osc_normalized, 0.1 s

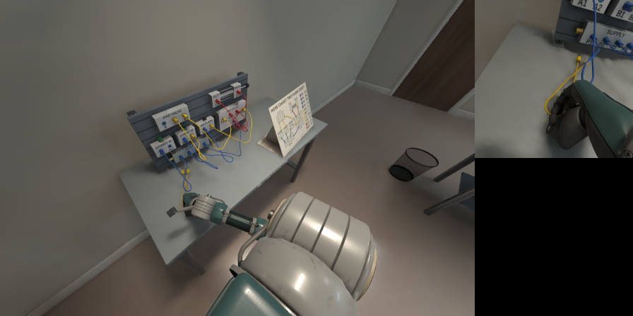R 473 -151 756, 18 33 -93, 88 -48 0, 0, tips 18 38 107, 19 51 108, 7 44 66, -10 41 58, -21 40 53. Base. Head -51 48. Camera 101 -65 1451, 42 -52 -74, -78 -63 0

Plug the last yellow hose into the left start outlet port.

[-0.041, 0.086, 0.020, 0.001, 0.001, -0.007, 1.00, 0.000, 0.000, 0.000, 0.000, 0.000, 0.000, 0.000, 0.000, 0.000, 0.000, 0.000, 0.000, 0.000, 0.000, 0.000, 0.000, 0.000, 0.000, 0.000, 0.000]
